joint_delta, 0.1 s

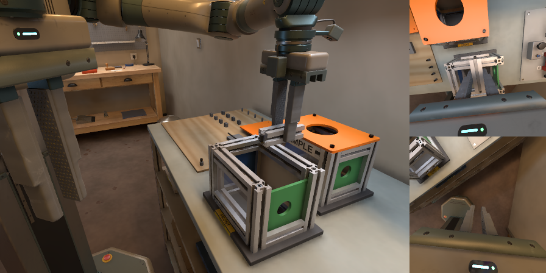R joints 75 57 -69 130 -91 102 -109, 466 -281 273, 0 0 -100, 0 -100 0, 20. L joints 80 20 -79 82 -101 96 102, 677 78 218, 0 0 -100, 67 -74 -1, 29. Torso joints 865. Base. Camera 671 -416 422, -30 86 -41, 95 32 -3

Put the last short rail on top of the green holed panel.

R500500500500500499500500 L501411490407483483493489 B500500500
